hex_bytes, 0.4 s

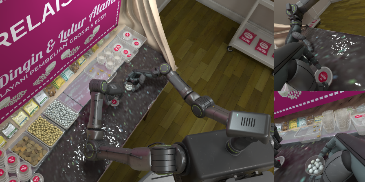R 203 1558 1010, -51 64 -58, -74 1 67, 32, tips 18 22 148, 18 90 149, 7 52 88, -12 48 78, -25 47 71. L 111 1534 883, 0 100 0, -83 0 -55, 24, tips 18 -27 148, 18 -84 149, 8 -54 75, -12 -50 67, -26 -49 61. Camera 2327, 13 84 53, 99 -16 0

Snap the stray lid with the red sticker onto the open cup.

800800800800800800E597FF8177F48007E97F57FD8047C88018007DD7F68067D66544BA6B17EA808731EC77FD82B8047F37D580A80081583F80480783680981382B
